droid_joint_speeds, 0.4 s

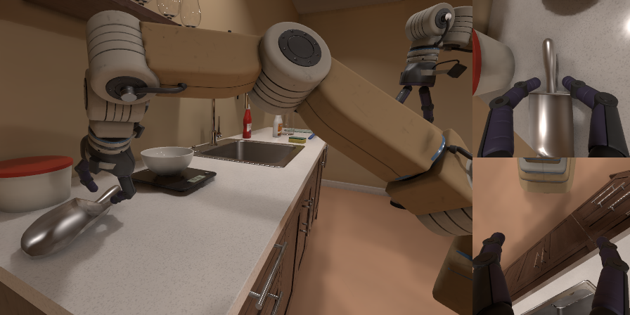R joints 168 -18 -130 59 26 96 168, 279 55 1095, 0 0 -100, 0 100 0, 126, tips 0 -74 146, 0 74 147. L joints 150 41 95 54 70 18 -134, 371 770 957, 58 23 -78, -33 -82 -48, 30, tips 0 24 146, 0 -23 147. Torso joints 312. Camera -121 669 1137, 91 -34 -23, -34 -94 3

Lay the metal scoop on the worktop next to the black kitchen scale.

[0.00, 0.00, 0.00, 0.01, 0.00, 0.00, 0.00, 0.00, 0.000, 0.000, 0.000, 0.000, 0.000, 0.000, -0.14, 0.07, 0.13, -0.09, -0.08, -0.05, 0.03, 0.76, 0.000, 0.000, 0.000, 0.000, 0.000, 0.000, 0.000]
